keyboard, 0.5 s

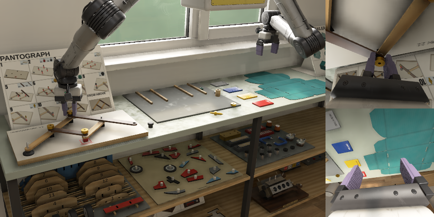R 548 411 1807, 0 100 0, 87 0 50, 94. L -346 533 1257, 0 100 0, -100 0 -7, 23. Base. Camera 600, 1 38 93, 100 -2 0

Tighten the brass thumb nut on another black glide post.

L> e56 x23
